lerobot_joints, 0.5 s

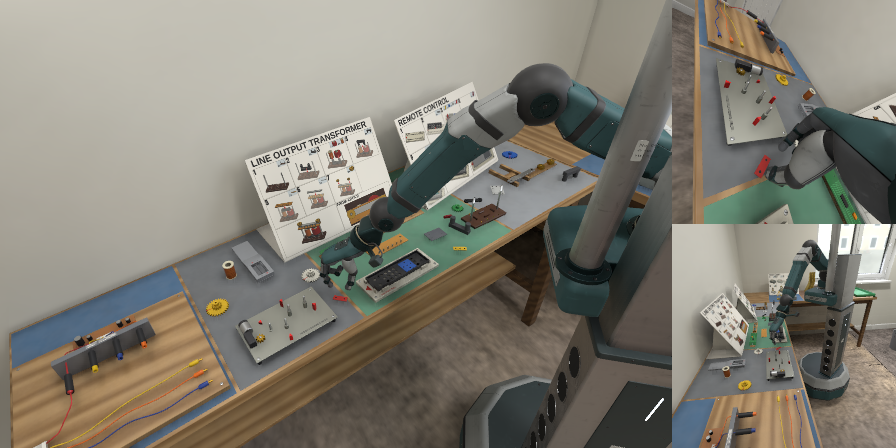R joints -95 54 89 0 6, -11 652 53, -7 0 -100, 1 100 -1, 17, tips 15 24 125, 15 69 126, 7 43 74. Torso joints 646. Base. Camera -683 435 785, 76 24 -61, 25 -97 -6
{"j1.pos": -94.5, "j2.pos": 53.8, "j3.pos": 89.0, "j4.pos": 0.4, "j5.pos": 6.3, "grip.pos": 17, "thumb_x.pos": 14.9, "thumb_y.pos": 24.2, "thumb_z.pos": 124.7, "index_x.pos": 15.5, "index_y.pos": 68.6, "index_z.pos": 125.7, "middle_x.pos": 6.5, "middle_y.pos": 43.3, "middle_z.pos": 74.2, "t1.pos": 646.4, "forward.pos": 0.0, "left.pos": 0.0, "turn_left.pos": 0.0}

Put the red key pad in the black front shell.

{"j1.pos": -94.7, "j2.pos": 55.0, "j3.pos": 88.8, "j4.pos": -1.0, "j5.pos": 6.4, "grip.pos": 17, "thumb_x.pos": 15.1, "thumb_y.pos": 24.2, "thumb_z.pos": 124.7, "index_x.pos": 15.4, "index_y.pos": 68.7, "index_z.pos": 125.7, "middle_x.pos": 6.5, "middle_y.pos": 43.3, "middle_z.pos": 74.3, "t1.pos": 646.4, "forward.pos": 0.2, "left.pos": 0.0, "turn_left.pos": 0.0}
